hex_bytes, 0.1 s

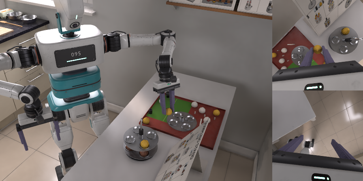R -403 820 787, 0 100 0, -89 0 -45, 128. L 177 792 989, 12 97 -22, -89 0 -46, 39. Base. Camera 1758, 1 56 83, 100 -2 0

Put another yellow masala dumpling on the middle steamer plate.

8008008008008008000007B69227F07E0804868B49800800800
